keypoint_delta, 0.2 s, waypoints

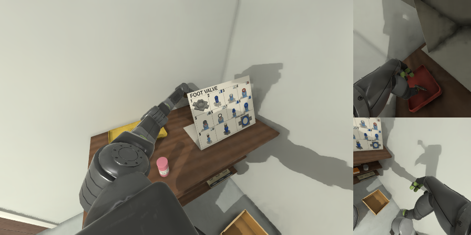R 420 139 -107, 0 100 0, 65 0 76, 62, tips 15 8 124, 24 85 125, 6 86 125, -10 40 66, -21 39 60. L 171 498 718, 27 96 10, -90 29 -34, 17, tips 15 -24 124, 16 -70 125, 6 -43 74, -10 -40 66, -21 -39 59. Base. Head 55 38. Camera 1375, -3 64 77, 100 5 0

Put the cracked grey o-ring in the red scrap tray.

R498500500499500496505499503t500499500i500500500m500500500r500500499l500500500 L500485500496501498504499502t499500500i499500501m500500499r500500500l499500499 B501500499
